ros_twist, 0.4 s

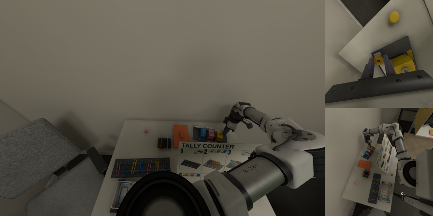R 683 -431 45, 0 0 -100, -89 46 0, 27. Base. Camera 251 2 692, 71 2 -71, 2 -100 0

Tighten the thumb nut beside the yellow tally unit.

twist: {linear: {x: 0.001, y: 0.000, z: -0.001}, angular: {x: 0.00, y: 0.00, z: -1.38}}
gripper: {position: 0.022}
cmd_vel: {linear: {x: 0.000, y: 0.000}, angular: {z: 0.000}}
